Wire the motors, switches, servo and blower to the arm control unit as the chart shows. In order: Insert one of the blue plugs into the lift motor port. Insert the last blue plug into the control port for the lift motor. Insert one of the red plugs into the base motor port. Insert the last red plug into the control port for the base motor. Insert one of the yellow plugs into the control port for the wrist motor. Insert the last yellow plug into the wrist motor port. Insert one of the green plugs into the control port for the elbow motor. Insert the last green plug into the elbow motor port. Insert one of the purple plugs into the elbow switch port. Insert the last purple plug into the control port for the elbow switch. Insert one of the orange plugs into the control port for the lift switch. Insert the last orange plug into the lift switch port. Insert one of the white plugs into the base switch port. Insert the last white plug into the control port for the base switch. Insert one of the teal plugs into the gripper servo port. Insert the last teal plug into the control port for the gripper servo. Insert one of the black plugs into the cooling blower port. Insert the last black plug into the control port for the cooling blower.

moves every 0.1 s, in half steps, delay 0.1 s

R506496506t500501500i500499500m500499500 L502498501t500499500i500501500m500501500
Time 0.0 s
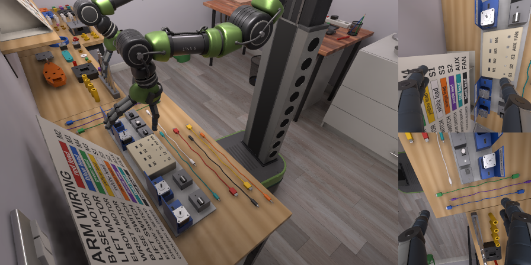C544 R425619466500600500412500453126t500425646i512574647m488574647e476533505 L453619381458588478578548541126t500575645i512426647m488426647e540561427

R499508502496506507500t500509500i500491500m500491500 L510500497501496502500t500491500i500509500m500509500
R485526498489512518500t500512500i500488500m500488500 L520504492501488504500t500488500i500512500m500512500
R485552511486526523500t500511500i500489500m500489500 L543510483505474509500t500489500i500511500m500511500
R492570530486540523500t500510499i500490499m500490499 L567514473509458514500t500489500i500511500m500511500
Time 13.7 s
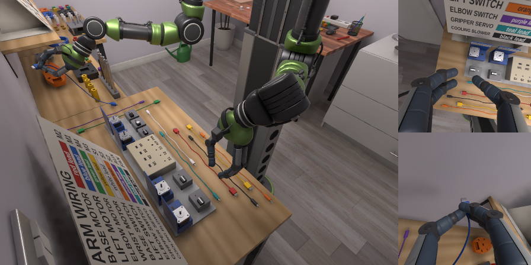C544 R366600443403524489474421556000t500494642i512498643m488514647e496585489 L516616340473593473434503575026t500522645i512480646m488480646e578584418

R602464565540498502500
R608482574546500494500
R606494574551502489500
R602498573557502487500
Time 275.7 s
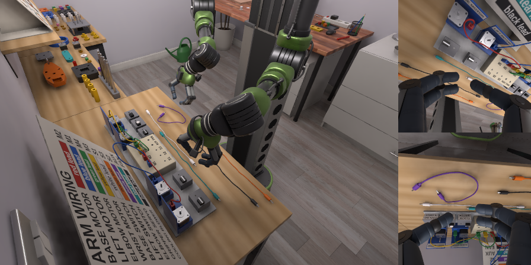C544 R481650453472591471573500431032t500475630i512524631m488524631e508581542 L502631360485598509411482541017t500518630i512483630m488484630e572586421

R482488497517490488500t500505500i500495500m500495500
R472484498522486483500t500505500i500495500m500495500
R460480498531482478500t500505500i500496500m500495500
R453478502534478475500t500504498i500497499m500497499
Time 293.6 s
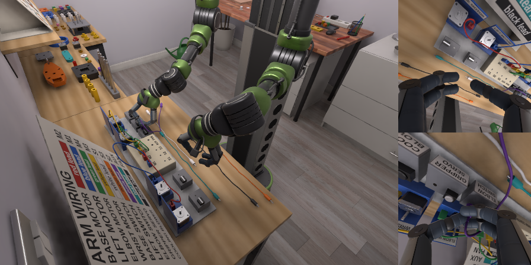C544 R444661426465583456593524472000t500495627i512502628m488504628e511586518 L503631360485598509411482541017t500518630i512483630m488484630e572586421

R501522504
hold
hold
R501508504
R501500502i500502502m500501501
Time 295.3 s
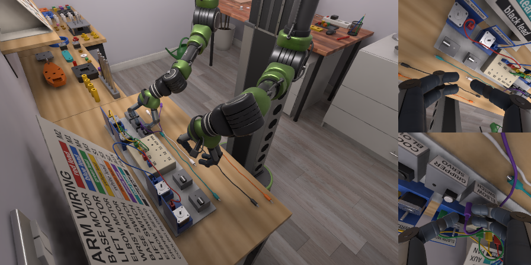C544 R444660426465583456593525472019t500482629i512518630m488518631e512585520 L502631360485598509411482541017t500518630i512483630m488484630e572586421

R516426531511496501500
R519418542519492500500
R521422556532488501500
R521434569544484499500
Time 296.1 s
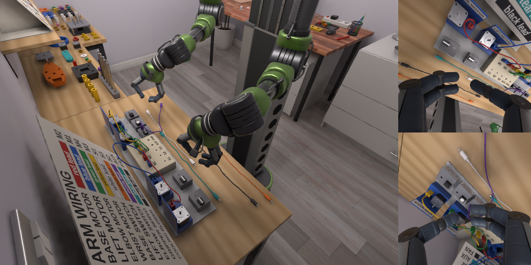C544 R451639449473596493596527502018t500482629i512517631m488517631e517583533 L502631360485598509411482541017t500518630i512483630m488484630e572586421

R523508587570470483500
R520518580569470479500
R517530568568470475500
R513538557565472474500
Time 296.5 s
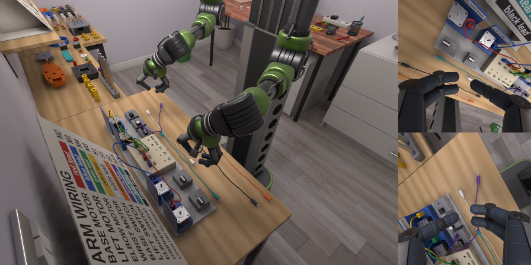C544 R455641463482595525596512525018t500482629i512517631m488517631e517584531 L502631360485598509411482541017t500518630i512483630m488484630e572586421

R510546545563472472500
R509548537556474472500
R507546529545478476500
R505542522532484482500
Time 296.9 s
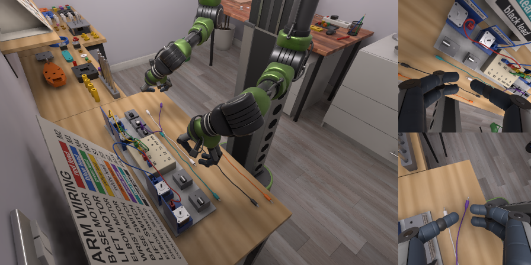C544 R457649471490582556590483540018t500482629i512517631m488517631e513585524 L502631360485598509411482541017t500518630i512483630m488484630e572586421

R502536514518490490500
R502528508509496495500
R503516503
R502508501
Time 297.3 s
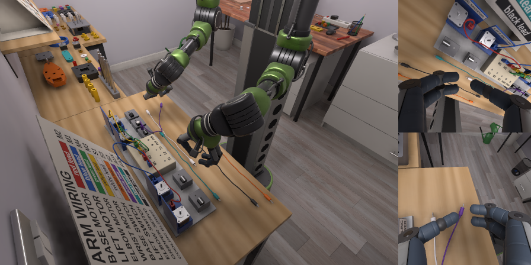C544 R457655474492575565586472543018t500482629i512517631m488517631e512585520 L502631360485598509411482541017t500518630i512483630m488484630e572586421

hold
hold
hold
R500508506498500499500
R500522508496502499500
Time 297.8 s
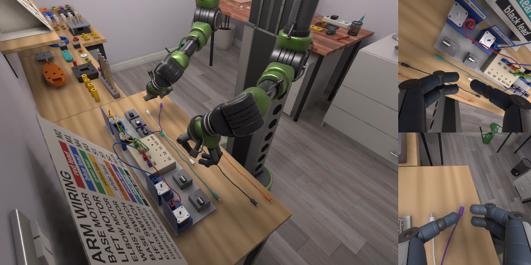C544 R457656474492576565586472543018t500482629i512517631m488517631e512585520 L502631360485598509411482541017t500518630i512483630m488484630e572586421

R498540515491502499500
R500552519487504500500
R498558521487504498500
R500558519487504500500
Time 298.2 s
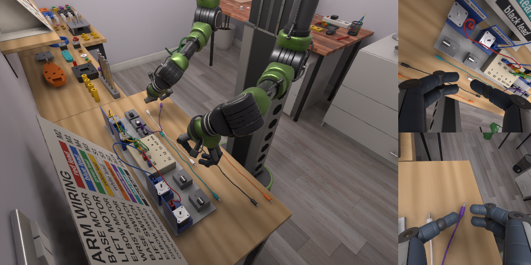C544 R457663476494579561587474542018t500482629i512517631m488517631e513585522 L502631360485598509411482541017t500518630i512483630m488484630e572586421

R500552513491502499500
R500542508494502500500
R499530504
R501518504
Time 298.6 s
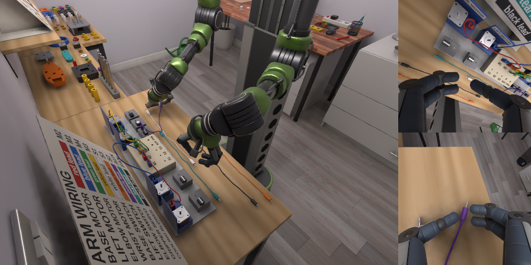C544 R457673478496582557587475542018t500482629i512517631m488517631e513585521 L502631360485598509411482541017t500518630i512483630m488484630e572586421

R501510502
hold
hold
hold
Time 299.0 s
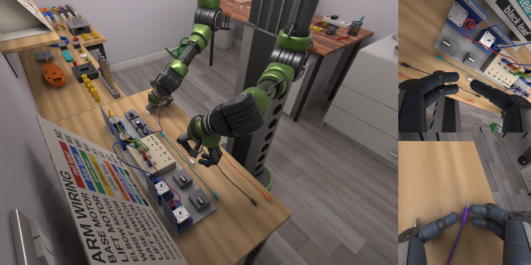C544 R457674478496582557587475542018t500482629i512517631m488517631e513585521 L502631360485598509411482541017t500518630i512483630m488484630e572586421

Rt500504501i500495500m500495500
hold
Rt500504501i500495500m500495500
Rt500505500i500495500m500495500
Rt500505500i500495500m500495500
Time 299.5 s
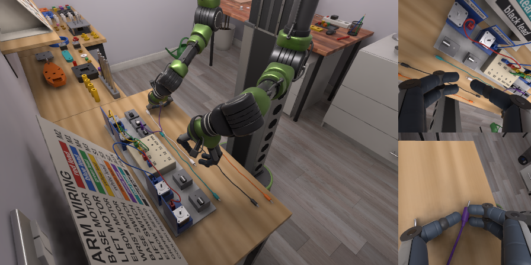C544 R457674478496582557587475542009t500486630i512512631m488512631e513585521 L502631360485598509411482541017t500518630i512483630m488484630e572586421

Rt500505500i500495500m500495500
Rt500500499i500495500m500500499
Rt500503498i500498499m500497498
Rt500510493i500495496m500492495
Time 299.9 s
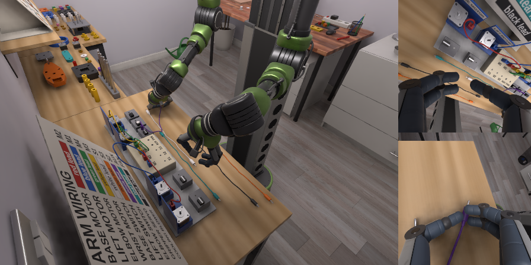C544 R457674478496582557587475542003t500489630i512507631m488511631e513585521 L502631360485598509411482541017t500518630i512483630m488484630e572586421

Rt500515489i500491493m500487492
Rt500515489i500490493m500485491
Rt500511493i500494496
Rt500507497i500499500m500487493
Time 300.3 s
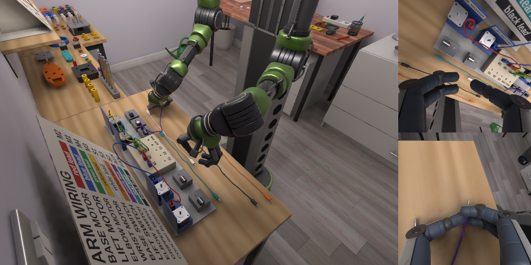C544 R457674478496582557587475542000t500493627i512501626m488512631e513585521 L502631360485598509411482541017t500518630i512483630m488484630e572586421

Rt500503500i500502502m500490495
R501494502t500503499i500502501
R501488502m500490494
R501476502t500505498i500499500m500489494
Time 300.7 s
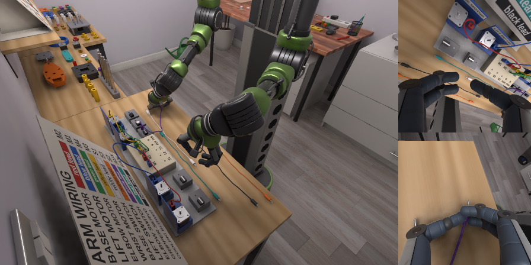C544 R457673478496582557587475542000t500493628i512503628m488512632e513585521 L502631360485598509411482541017t500518630i512483630m488484630e572586421

R502462501
R502458501
R502464501
R501476502
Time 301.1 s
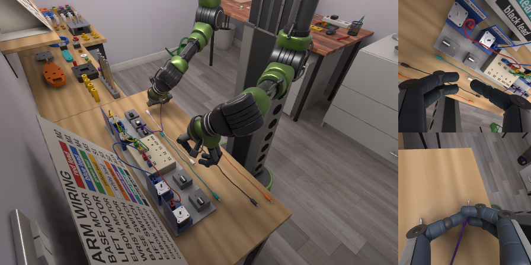C544 R457667478496582557587475542000t500493628i512502628m488511632e515585524 L502631360485598509411482541017t500518630i512483630m488484630e572586421

hold
hold
R501498502
hold
Rt500504498m500488492
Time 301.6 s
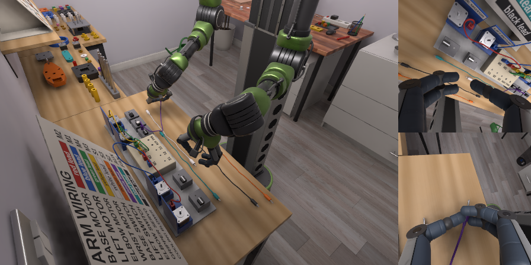C544 R457665478496582557587475542000t500493628i512502628m488511632e515585524 L502631360485598509411482541017t500518630i512483630m488484630e572586421

R502496499497502503500
R504492493494504506500
R506480479485510511500
R507468467476518516500
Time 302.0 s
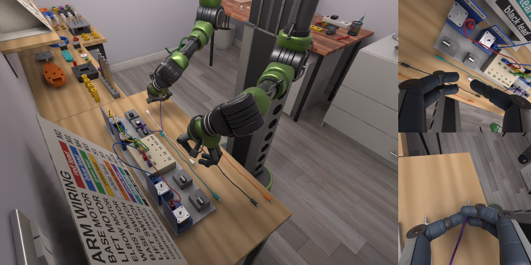C544 R457664477494584554589480541000t500493628i512502628m488511632e515585525 L502631360485598509411482541017t500518630i512483630m488484630e572586421

R509454453465524521500
R512442444456530526500
R512432436448532528500
R512428431444534528500i500499499m500487491
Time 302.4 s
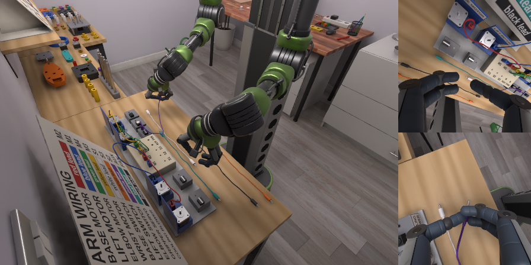C544 R459653465487595529597506524000t500493628i512502628m488511632e516584530 L502631360485598509411482541017t500518630i512483630m488484630e572586421

R512434423442534524500t500506497i500497498m500486490
R515444412442532522500t500508496i500496497m500485489
R516460395442532522500t500507497i500497498
R519476377439532521500t500503499i500501500m500488491
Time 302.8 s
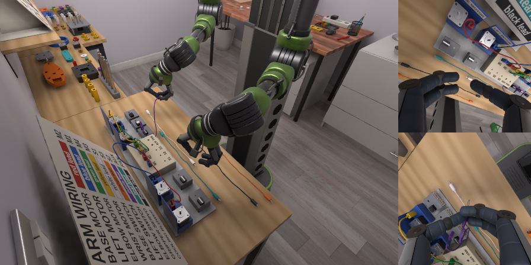C544 R461644447475597498597525499000t500493629i512501627m488511632e514584532 L502631360485598509411482541017t500518630i512483630m488484630e572586421

R524492365439532519500
R525498356439532519500
R524504353441530518500
R522510353441530520500
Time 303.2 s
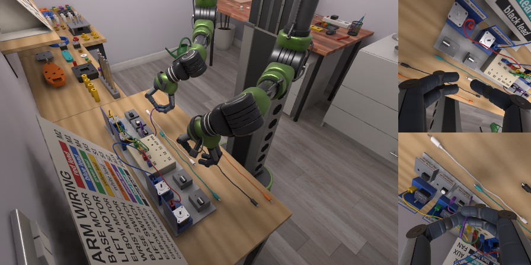C544 R464644424462589473591531473000t500492629i512503628m488511632e509586519 L502631360485598509411482541017t500518630i512483630m488484630e572586421

R521514358446528521500
R522518366448526522500t500506498i500498499m500487491
R522520380454520520500t500507496i500497498m500485489
R521524404462514518500t500509495i500496497m500484488
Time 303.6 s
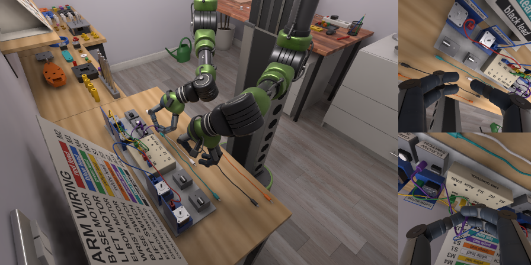C544 R466647399445570455580531449000t500492629i512502628m488511632e509584496 L502631360485598509411482541017t500518630i512483630m488484630e572586421

R517528432471510513500t500510494i500495497m500483488
R511532461482506510500t500512492i500494496m500482486
R507532483491502505500m500481486
R503528497496500501500t500513492i500494496m500480485
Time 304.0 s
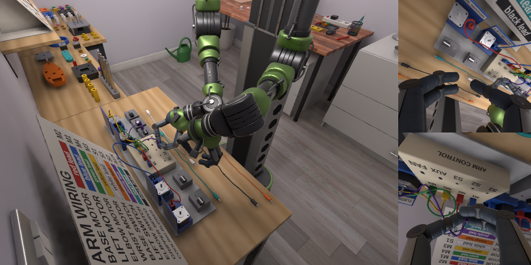C544 R468652389437559450575530441000t500493629i512500627m488511632e511580481 L502631360485598509411482541017t500518630i512483630m488484630e572586421

R501518502t500509495i500497498m500482487
Rt500505499i500499500m500485490
Rt500503500i500501501m500486491
hold
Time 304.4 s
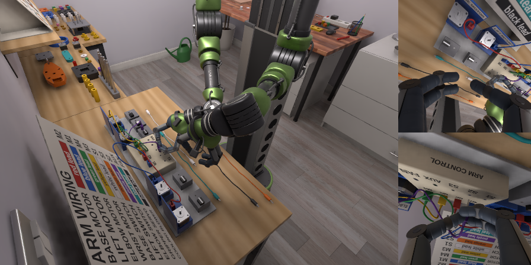C544 R468655389437559449575529441000t500492629i512501628m488511632e511579479 L502631360485598509411482541017t500518630i512483630m488484630e572586421

Rt500504499
hold
R499500502
R499504502498500499500
R499506502497500497500
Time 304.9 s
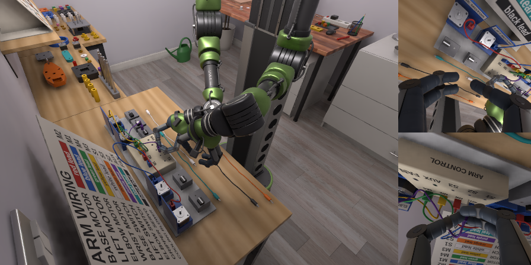C544 R468655389438559449576529441000t500492630i512501628m488511632e511579479 L502631360485598509411482541017t500518630i512483630m488484630e572586421

R499508502497500497500
R499506504497500497500
R501506504
R501504504
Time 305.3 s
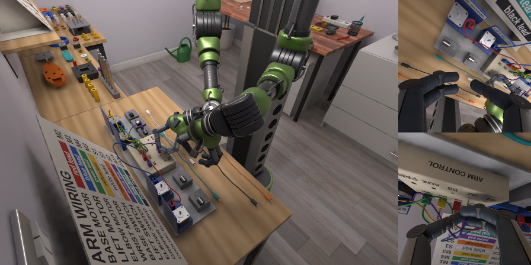C544 R468656389439559448576526441000t500492630i512501628m488511632e511580479 L502631360485598509411482541017t500518630i512483630m488484630e572586421

R501504502
R501504502
R501504502
R501504502
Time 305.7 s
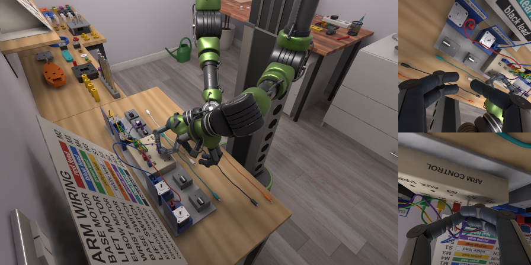C544 R468657389439559448576526441000t500492630i512501628m488511632e511579478 L502631360485598509411482541017t500518630i512483630m488484630e572586421

R501504502
R499506504
R499506504
R499506504t500507496i500498498m500486489
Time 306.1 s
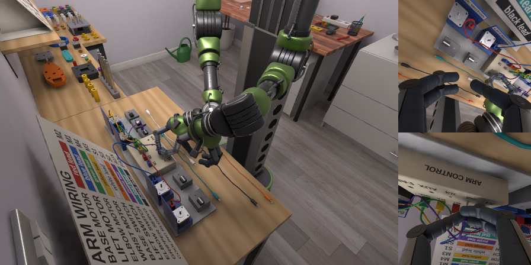C544 R468658389439559447576526441000t500492630i512501628m488511632e511579477 L502631360485598509411482541017t500518630i512483630m488484630e572586421

Rt500509495i500497498m500485489
Rt500510494i500496497m500484488
Rt500511494i500495497m500482487
Rt500513492i500494496m500481486
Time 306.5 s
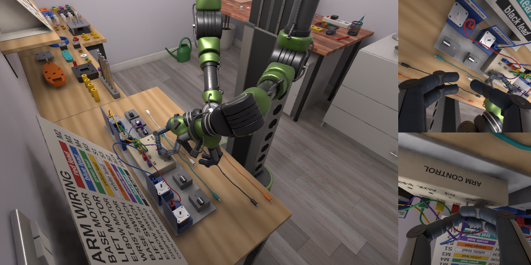C544 R468658388439559447576526441000t500492630i512500627m488511631e511579477 L502631360485598509411482541017t500518630i512483630m488484630e572586421

Rm500481485
R500504506499500502500t500514491i500494496m500480485
R502504506494500508500
R502506508
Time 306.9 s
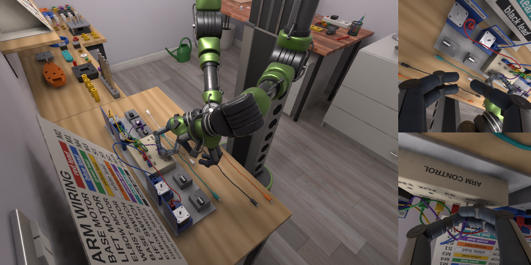C544 R468658389438557447576526440000t500492629i512499627m488511631e511578476 L502631360485598509411482541017t500518630i512483630m488484630e572586421

R502508506501500498500
R500512506510500486500
R499510504518500476500
R500512506523500472500
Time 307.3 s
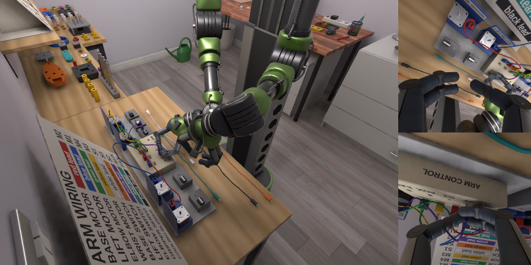C544 R469659389441562449577524441000t500492629i512499627m488511631e511579477 L502631360485598509411482541017t500518630i512483630m488484630e572586421

R502514508524498470500
R502516508522498475500
R502518506517500480500
R500518506510500486500
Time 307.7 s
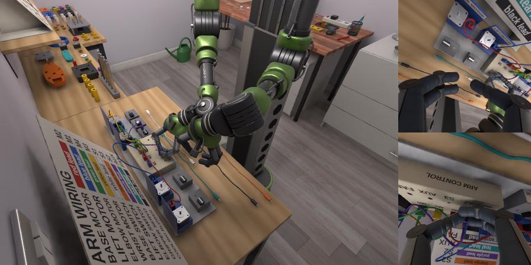C544 R469660389452576457581519444000t500492629i512499627m488511631e509579479 L502631360485598509411482541017t500518630i512483630m488484630e572586421

hold
hold
R502508506t500513492
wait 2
R501504504
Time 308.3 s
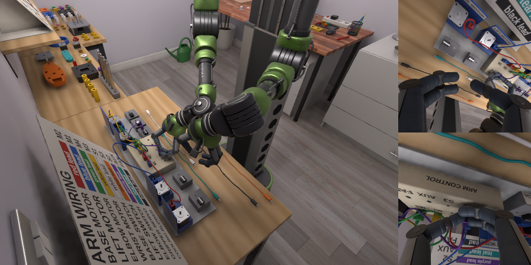C544 R469661389455579458581517444000t500492629i512499627m488511631e509579479 L502631360485598509411482541017t500518630i512483630m488484630e572586421

R499500504t500510495i500496497m500484490
R499500502500500500500t500504498i500499499m500494497
Rt500499500i500501500m500501500
R501500502t500497500i500502500m500502500
Rt500496500i500503500m500503500
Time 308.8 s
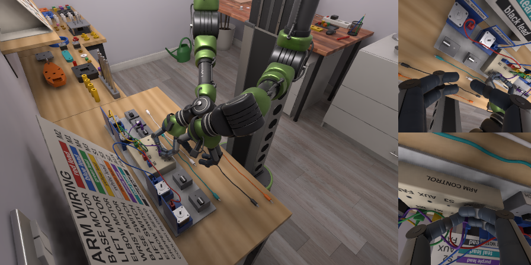C544 R469661389454579458581517444000t500491629i512500627m488512632e509580479 L502631360485598509411482541017t500518630i512483630m488484630e572586421

Rt500495500i500505500m500504500
Rt500490500i500512501m500508499
Ri500516503m500504499
Rt500495501i500518504m500501499
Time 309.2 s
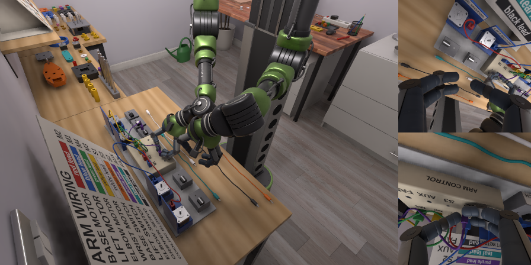C544 R469661389455579458581517444014t500482629i512509627m488518631e509579479 L502631360485598509411482541017t500518630i512483630m488484630e572586421

Rt500500501i500515504
R501500504i500512503 L502498501
R502494506t500501500i500510503 L508494500494496500500
R504484507i500508504 L517488495488494502500
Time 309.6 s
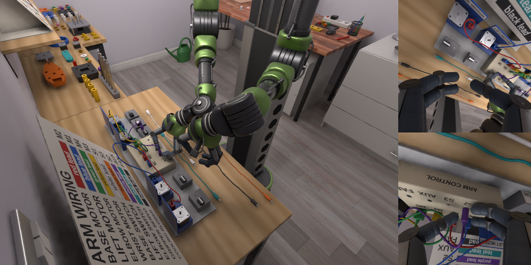C544 R469661389455579458581517444020t500482630i512520629m488517631e509580479 L503631359485598508410483541017t500518630i512483630m488484630e572586421

R512466511 L535476491480488502500
R518448518502498499500i500498501 L548464487471484502500
R530438529510490497500i500493499 L557454489467480502500
R536440537519484494500i500492498 L557448489465480502500
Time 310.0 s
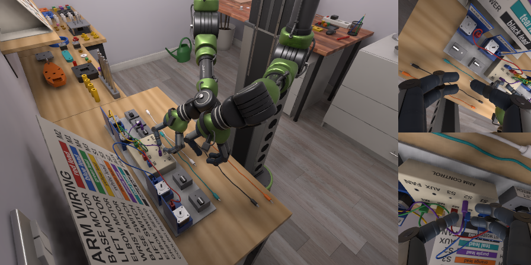C544 R473652392457581460583518448020t500482630i512521632m488517631e509582486 L511625356483598489407488534017t500518630i512483630m488484630e577586430

R546454542531472491500 L548454492471484501500
R551472543540464488500 L536466493479488500500
R555488544546454488500 L520482496487494500500
R558498545551448489500
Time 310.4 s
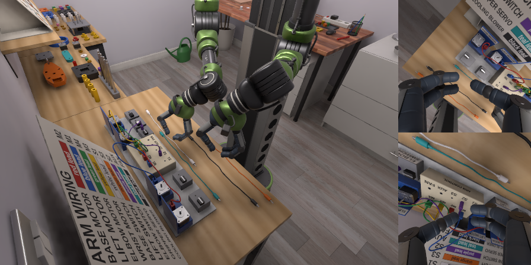C544 R481647399469590470593521469018t500482630i512517631m488517631e510584495 L517619355483596476405491529017t500518630i512483630m488484630e581584438

R563502548551444491500
R563502550552442492500
R561500550550442493500
R558498551549440496500 L501498504
